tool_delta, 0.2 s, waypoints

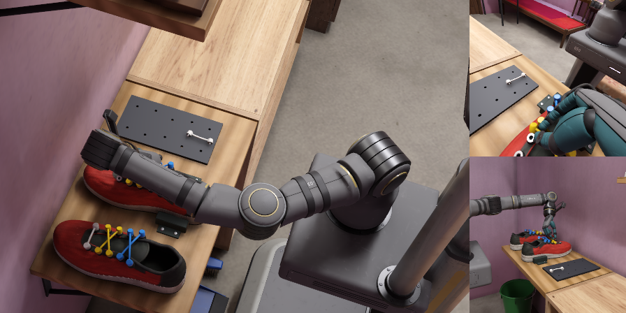R -44 1414 885, -19 87 45, 97 23 -3, 0, tips 13 31 104, 14 48 105, 6 37 59. Base. Camera 1515, 9 84 54, 99 -11 0

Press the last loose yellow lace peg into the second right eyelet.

R502494503502502498501t500500500i499501500m500500500 B500501500
